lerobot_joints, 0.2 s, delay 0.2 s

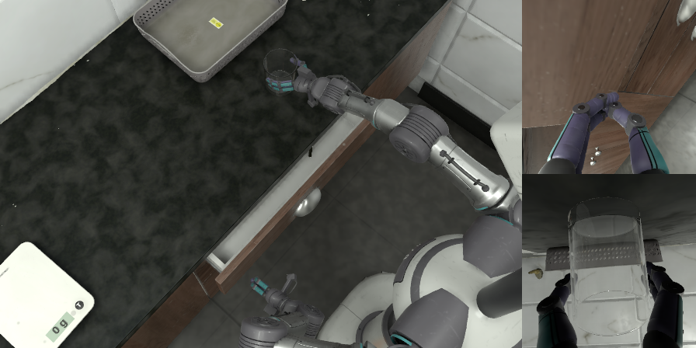R joints 110 -4 -10 55 -15 14 -65, 609 -195 193, 93 -1 -37, 1 100 0, 71, tips 0 -41 97, 8 40 97, -8 41 97. L joints 86 32 24 115 -18 82 -17, 355 191 0, 91 0 -42, -41 -26 -88, 0, tips 0 -6 92, 8 4 94, -8 4 94. Torso joints 231. Camera 155 359 1273, 27 -28 -92, -74 -67 -2
{"right_j1.pos": 109.9, "right_j2.pos": -3.7, "right_j3.pos": -10.2, "right_j4.pos": 55.1, "right_j5.pos": -15.2, "right_j6.pos": 13.7, "right_j7.pos": -64.8, "right_grip.pos": 85, "right_thumb_x.pos": 0.0, "right_thumb_y.pos": -41.3, "right_thumb_z.pos": 96.6, "right_index_x.pos": 7.6, "right_index_y.pos": 39.8, "right_index_z.pos": 97.1, "right_middle_x.pos": -7.6, "right_middle_y.pos": 41.1, "right_middle_z.pos": 96.8, "left_j1.pos": 85.9, "left_j2.pos": 31.6, "left_j3.pos": 24.0, "left_j4.pos": 114.8, "left_j5.pos": -17.8, "left_j6.pos": 82.0, "left_j7.pos": -17.4, "left_grip.pos": 0, "left_thumb_x.pos": 0.0, "left_thumb_y.pos": -6.1, "left_thumb_z.pos": 92.0, "left_index_x.pos": 7.6, "left_index_y.pos": 4.3, "left_index_z.pos": 94.3, "left_middle_x.pos": -7.6, "left_middle_y.pos": 4.3, "left_middle_z.pos": 94.3, "t1.pos": 230.7}

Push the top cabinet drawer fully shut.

{"right_j1.pos": 109.7, "right_j2.pos": -3.7, "right_j3.pos": -10.2, "right_j4.pos": 54.8, "right_j5.pos": -15.2, "right_j6.pos": 13.5, "right_j7.pos": -64.8, "right_grip.pos": 67, "right_thumb_x.pos": 0.0, "right_thumb_y.pos": -25.6, "right_thumb_z.pos": 97.6, "right_index_x.pos": 7.6, "right_index_y.pos": 27.6, "right_index_z.pos": 98.0, "right_middle_x.pos": -7.6, "right_middle_y.pos": 28.7, "right_middle_z.pos": 97.9, "left_j1.pos": 87.6, "left_j2.pos": 29.4, "left_j3.pos": 25.7, "left_j4.pos": 106.2, "left_j5.pos": -14.8, "left_j6.pos": 72.8, "left_j7.pos": -16.3, "left_grip.pos": 0, "left_thumb_x.pos": 0.0, "left_thumb_y.pos": 2.2, "left_thumb_z.pos": 96.2, "left_index_x.pos": 7.6, "left_index_y.pos": -1.4, "left_index_z.pos": 97.0, "left_middle_x.pos": -7.6, "left_middle_y.pos": -1.4, "left_middle_z.pos": 97.0, "t1.pos": 230.7}
